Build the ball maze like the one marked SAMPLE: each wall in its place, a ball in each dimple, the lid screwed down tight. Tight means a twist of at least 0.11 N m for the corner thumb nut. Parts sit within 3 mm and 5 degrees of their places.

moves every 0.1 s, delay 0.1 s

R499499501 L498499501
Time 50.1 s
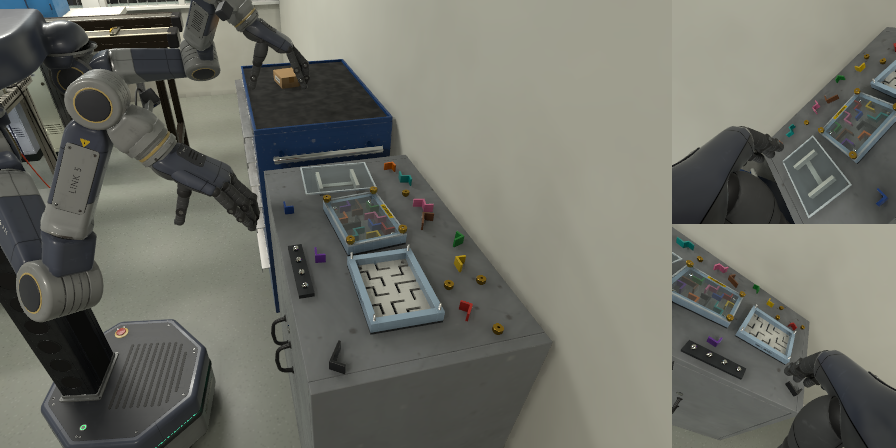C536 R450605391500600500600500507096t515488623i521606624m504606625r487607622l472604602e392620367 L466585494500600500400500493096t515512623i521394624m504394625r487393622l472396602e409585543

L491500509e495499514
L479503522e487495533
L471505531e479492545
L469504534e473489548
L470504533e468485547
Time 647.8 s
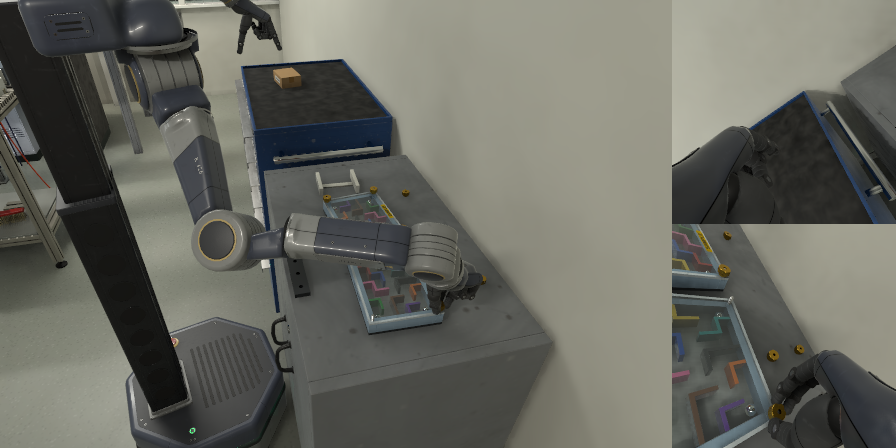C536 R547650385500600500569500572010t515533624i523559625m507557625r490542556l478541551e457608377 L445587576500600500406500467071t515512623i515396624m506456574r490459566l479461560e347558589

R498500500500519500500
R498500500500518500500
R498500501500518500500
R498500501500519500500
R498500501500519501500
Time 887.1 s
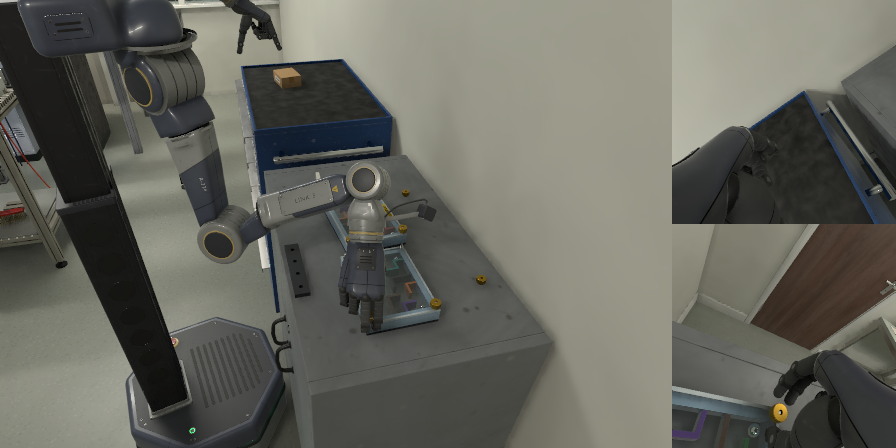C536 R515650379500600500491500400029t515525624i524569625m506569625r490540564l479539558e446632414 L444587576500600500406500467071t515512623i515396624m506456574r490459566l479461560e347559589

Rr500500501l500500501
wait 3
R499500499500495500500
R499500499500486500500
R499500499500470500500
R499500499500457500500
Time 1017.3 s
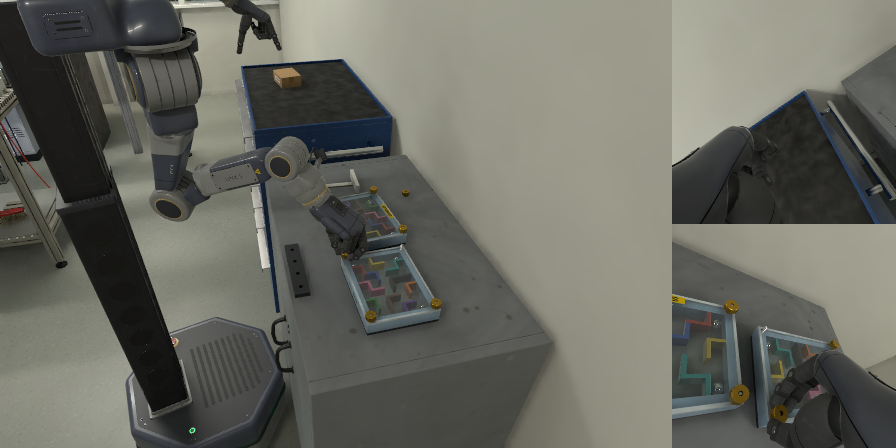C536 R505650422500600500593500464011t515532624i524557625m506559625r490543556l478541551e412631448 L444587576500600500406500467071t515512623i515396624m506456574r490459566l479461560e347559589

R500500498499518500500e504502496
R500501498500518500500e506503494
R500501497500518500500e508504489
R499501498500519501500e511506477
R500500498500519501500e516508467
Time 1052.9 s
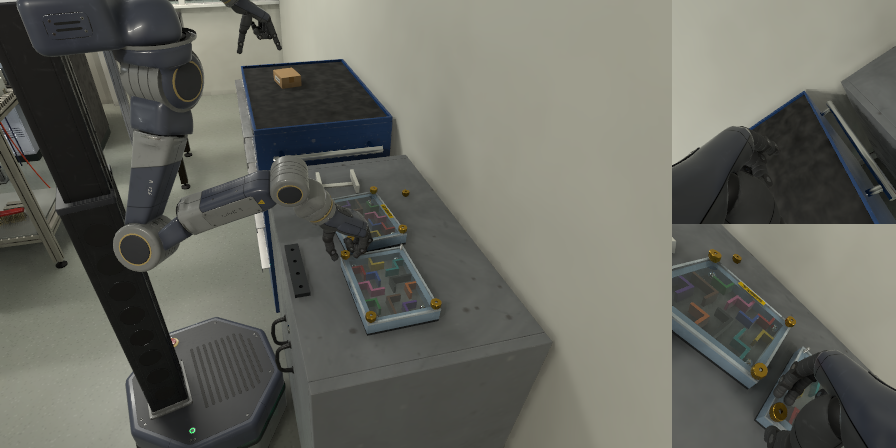C536 R504650421500600499590501543029t515524624i524569625m506569625r490541566l478540559e412630405 L444587576500600500406500467071t515512623i515396624m506456574r490459566l479461560e347558589

R500500499500465500500
R500500499500465499500
R500500499501466499500
R500500499501473500500
R499500500500481500500
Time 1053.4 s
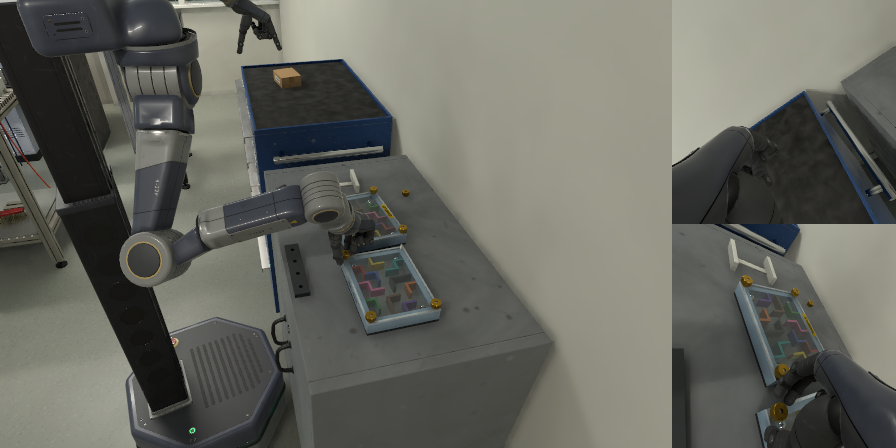C536 R504650421500600500539500592029t515524624i524569625m506569625r490541566l478540559e427621384 L444587576500600500406500467071t515512623i515396624m506456574r490459566l479461560e347559589

R499499500500490500500
hold
hold
hold
hold
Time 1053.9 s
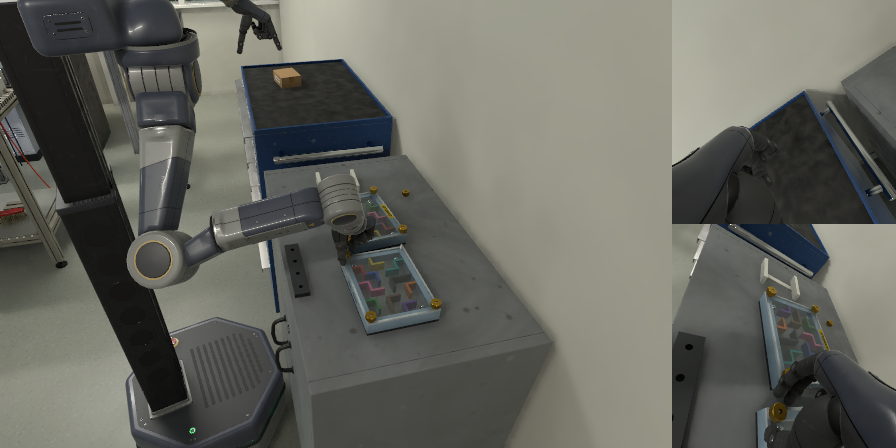C536 R504650421500600500527500596029t515524624i524569625m506569625r490541566l478540559e429619382 L444587576500600500406500467071t515512623i515396624m506456574r490459566l479461560e347558589

hold
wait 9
Rt500503500i500498500m500498500
Rt500505500i500495500m500495500
Rt500505500
Rt500505500i500495500m500495500
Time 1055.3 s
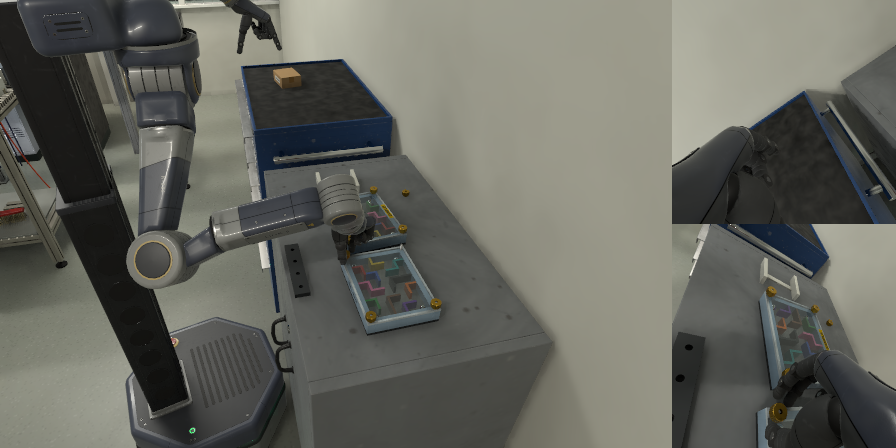C536 R504650421500600500527500596023t515528624i524566625m506566625r490541566l478540559e429619382 L444587576500600500406500467071t515512623i515396624m506456574r490459566l479461560e347558589

Rt500504500i500495500m500495500
Rt500504500i500495500m500495500
Rt500499500i500495500m500495500
R499500500i499500500m500497500
Rt500507498i499498499m500498499r500500499
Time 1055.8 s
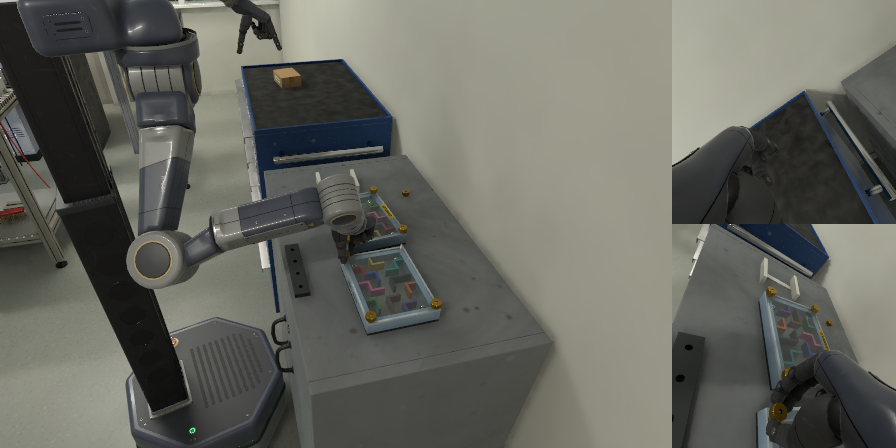C536 R504650422500600500527500596015t515530625i524560626m506559626r490541566l478540559e429619382 L444587576500600500406500467071t515512623i515396624m506456574r490459566l479461560e347558589

Rt501514496i499496498m500497497r500500497l501500498
hold
Rt501511497i499495499m499496498r500500497l501500497
Rt500510497r500500497
Ri499494498r500500497l500500498
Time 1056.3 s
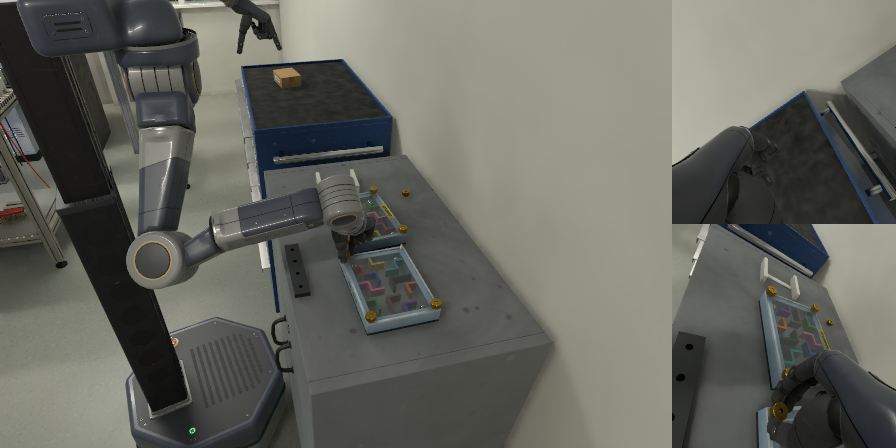C536 R504650421500600500527500596012t516532624i524560626m506559625r490540563l479540557e429619382 L444587576500600500406500467071t515512623i515396624m506456574r490459566l479461560e347558589

Rt500511497r500500497l500500498
Rr500500497l500500498
Rl500501498
Rr500501497l500501498
hold
hold
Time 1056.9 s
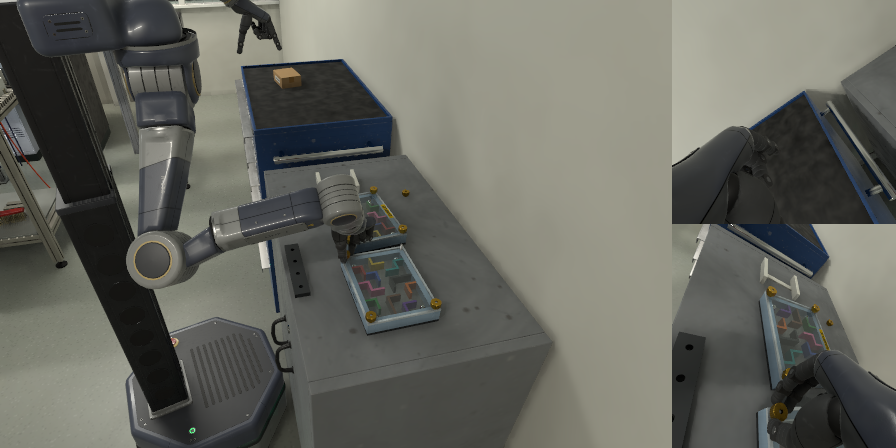C536 R504650421500600500527500596012t515532624i524560625m506559625r490541557l479541552e429619382 L444587576500600500406500467071t515512623i515396624m506456574r490459566l479461560e347558589

R499500500500503500500r500501499l500501499
R499500500500508500500
R499499500500515500500
R498500500500522500500t501512497r499501499l500500499e481514521
R498500500500525500500m500495498e479516527
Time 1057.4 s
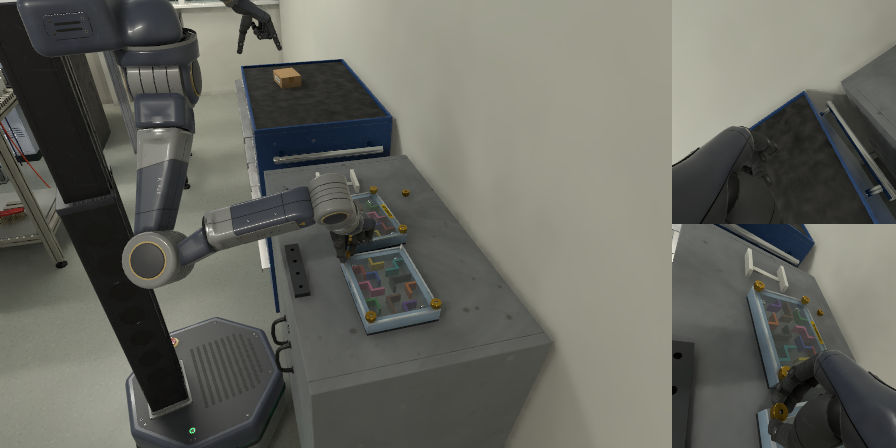C536 R504650422500600500543500590012t514532624i524560625m506559625r490542556l478542551e426621384 L445587576500600500406500467071t515512623i515396624m506456574r490459566l479461560e347558589

R499499500500525500500t503513496
R499499500500525500500t504514495i499494498m500494497
R499499500500526500500r500501500
R498499500500526500500t503514496
R499499500500526500500m500494498
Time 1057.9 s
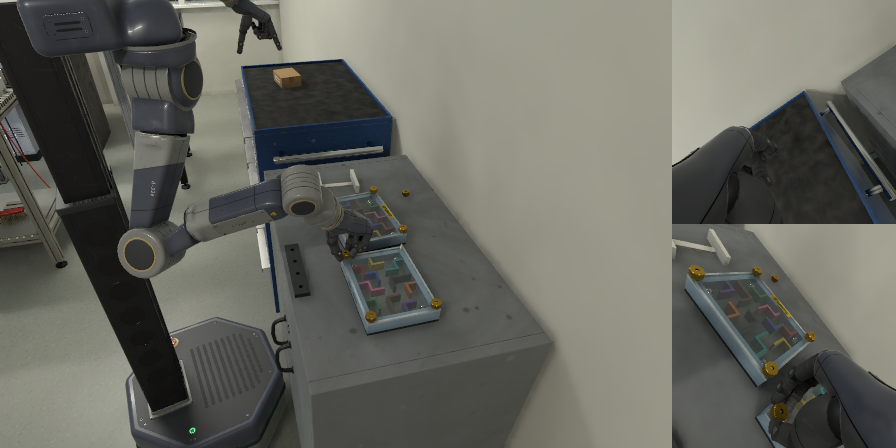C536 R504650421500600500580500559011t514533624i524559625m506559625r490543556l478542551e416629400 L445587576500600500406500467071t515512623i515396624m506456574r490459566l479461560e347558589

R499499500499526500500
R499498499499525499500
R499499499500525499500
R500499499500526500500
R500499499500526500500
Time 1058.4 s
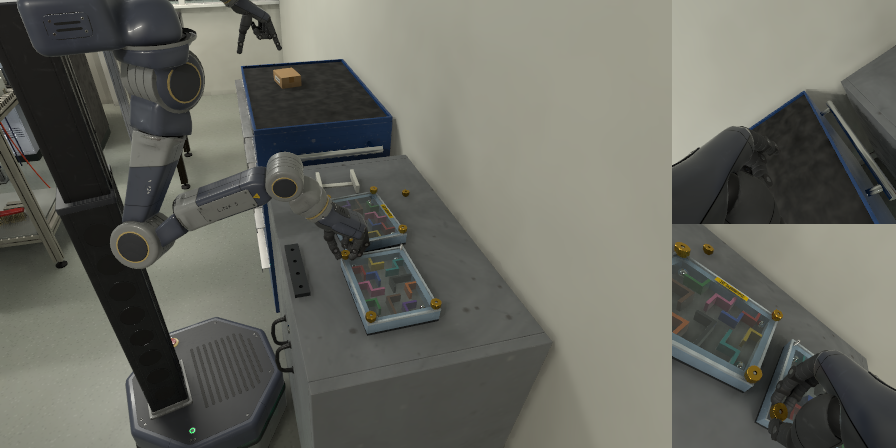C536 R504650421500600500599500514011t514533624i524560625m506559625r490543556l478542551e408630408 L444587576500600500406500467071t515512623i515396624m506456574r490459566l479461560e347558589

R500499499500526500500
R499499499500526500500
R499499499500526500500
R499500499500526500500
R499500499500526500500t504514496
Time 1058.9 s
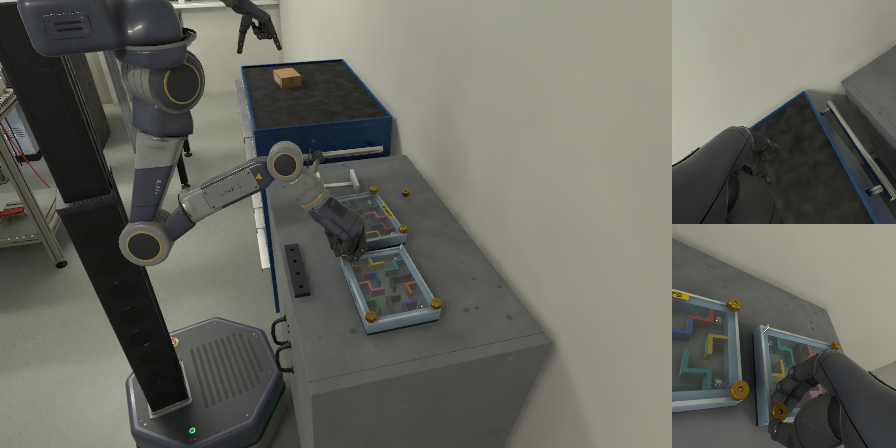C536 R504650422500600500592500461011t514533624i524559625m506559625r490543556l478542551e411632413 L444587576500600500406500467071t515512623i515396624m506456574r490459566l479461560e347558589

R499500499500526500500
R500500499500526501500
R500500499500526501500
R499500499500526500500
R499500499500526500500
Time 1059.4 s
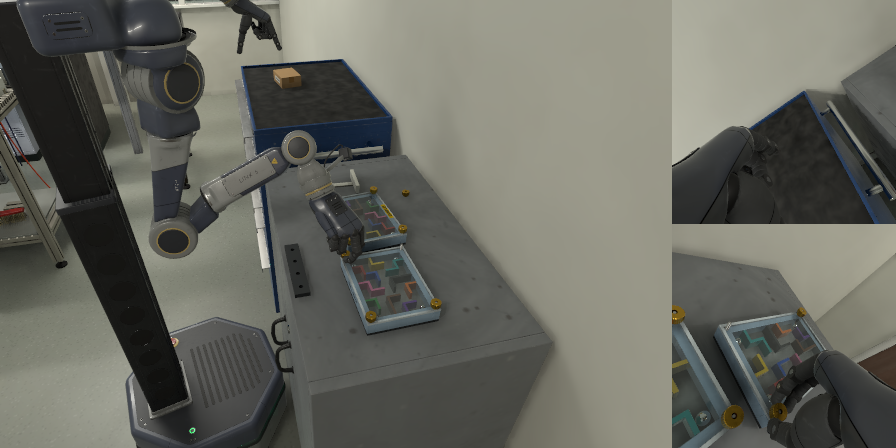C536 R504650422501600500562499422011t515533624i524560625m506559625r490543556l478542551e420635423 L444587576500600500406500467071t515512623i515396624m506456574r490459566l479461560e347558589

R500500499500525501500
R500500499500525501500
R499500499501526500500
R499500498501526500500
R500500498500526501500e520496528
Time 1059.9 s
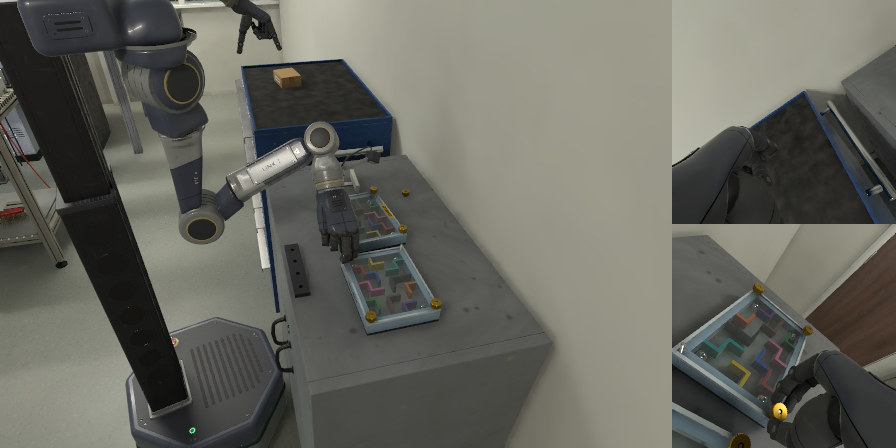C536 R504650422501600500523500403011t516533624i524560625m506559625r490543556l478542551e428635433 L444587576500600500406500467071t515512623i515396624m506456574r490459566l479461560e347558589

R500500499500523501500e518495526
R499500499500517500500e513496519
R499500499500510500500e508497512
hold
hold
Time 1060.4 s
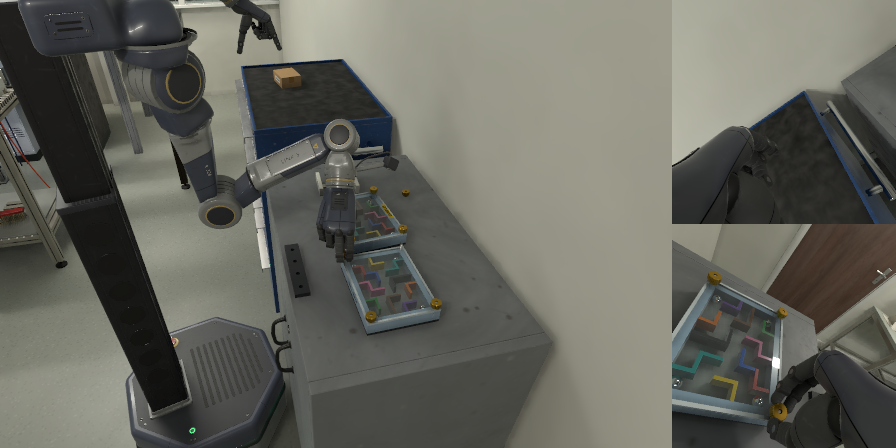C536 R504650422500600500491500400011t516533624i524560625m506559625r490543556l478542551e436633444 L444587576500600500406500467071t515512623i515396624m506456574r490459566l479461560e347559589

hold
hold
Rt501514495
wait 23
Rt500508498i499496499m500497499
Rt500501500i500499500m500499500
Rt500499500i500501500m500501500
Rt500498500i500503500m500503500
Rt500497500i500504500m500504500
R500500499t500494500i500506500m500508500r500499501l500499501
Ri500505500r500500503
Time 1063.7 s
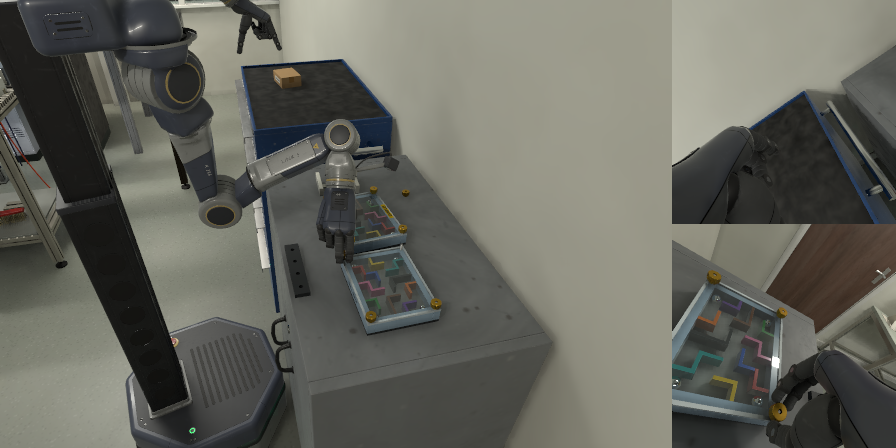C536 R504650422500600500491500400021t515528625i524565625m506564625r490543556l478541551e436633444 L444587576500600500406500467071t515512623i515396624m506456574r490459566l479461560e347558589

Rt500497500i500504500r500499505l500499504
Rm500502500r500497505
Rr500498505l501499506
Rr500499504l501500503
Rl500500503
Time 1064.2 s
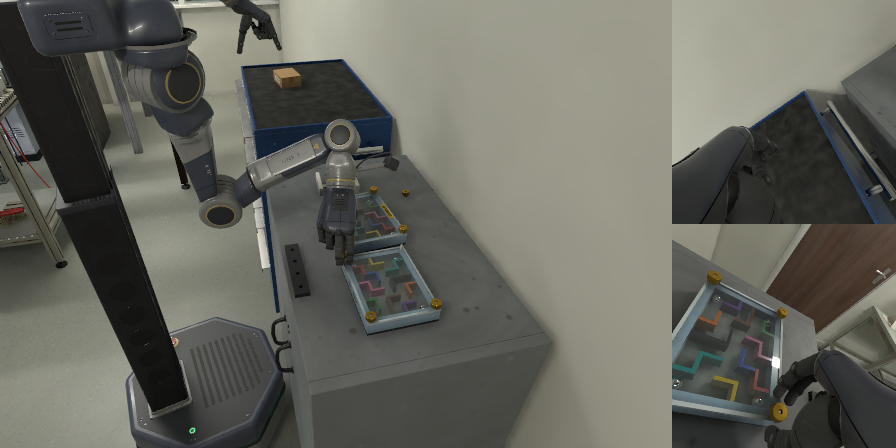C536 R504650422500600500491500400029t515525625i524569625m506569625r490540563l478540557e436633444 L444587576500600500406500467071t515512623i515396624m506456574r490459566l479461560e347558589

Rr500500502l500500502
hold
Rr500500501
Rl501499501
hold
R499500499500498500500
R500500499500492500500
R500500499500482500500
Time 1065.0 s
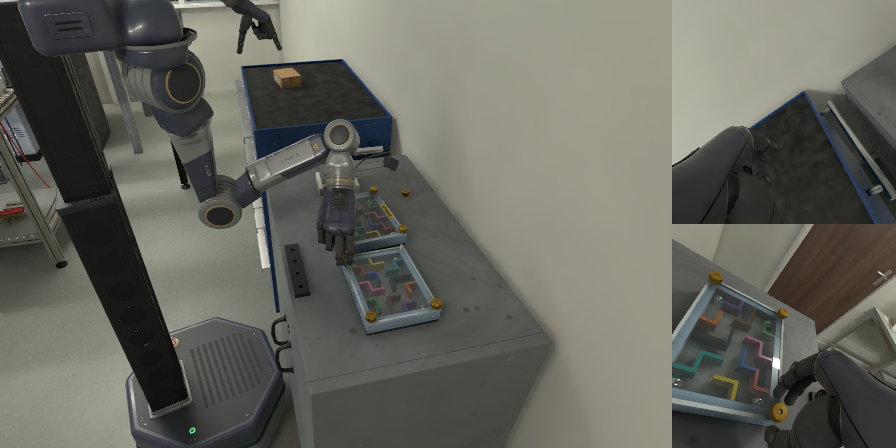C536 R504650422500600499494499400029t515525625i524569625m506569625r490540566l479539560e436633444 L444587576500600500406500467071t515512623i515396624m506456574r490459566l479461560e347558589

R499500498501468500500
R499500498501460500500
R499500499500459500500
R499500499500461500500
R500499499501461500500
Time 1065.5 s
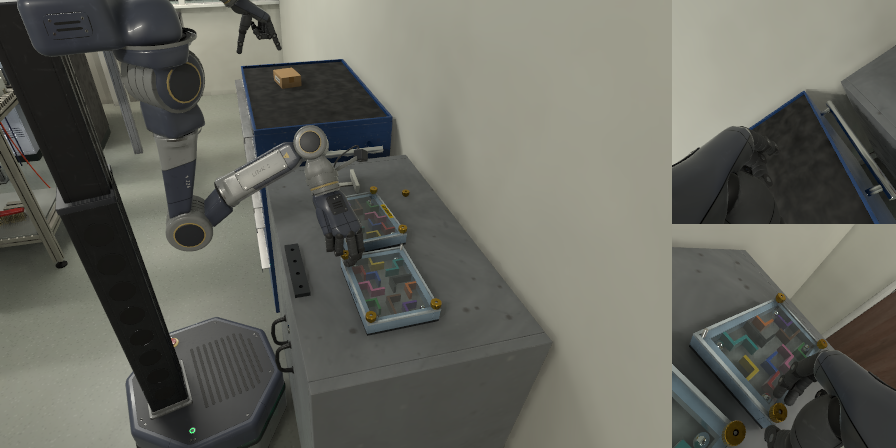C536 R504650421499600499555500417029t515525625i524569625m506569625r490540566l479539560e423635427 L444587576500600500406500467071t515512623i515396624m506456574r490459566l479461560e347558589

R500499499501461500500
R500500499500462499500
R499500499500462499500e479490473
R499500499501462500500e484491478
R499500499501461500500e491494486
